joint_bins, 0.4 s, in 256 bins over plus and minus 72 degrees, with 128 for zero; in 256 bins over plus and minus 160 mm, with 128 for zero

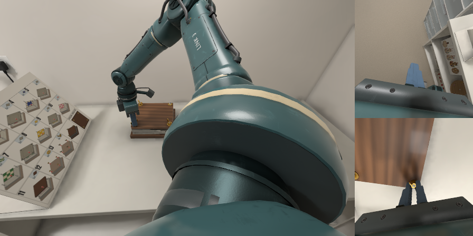R joints -49 131 8 90 126 -48 139, 449 -447 80, 0 0 -100, -75 66 0, 12. L joints 95 67 -88 128 -104 83 62, 428 251 203, 37 -1 -93, -1 -100 0, 0. Torso joints 365. Base. Head -64 40. Camera 66 -76 522, 33 -69 -64, -90 -43 0

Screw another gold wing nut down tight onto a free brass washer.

128 128 128 128 128 128 128 95 128 128 128 128 128 128 128 0 128 128 128 128 128 128
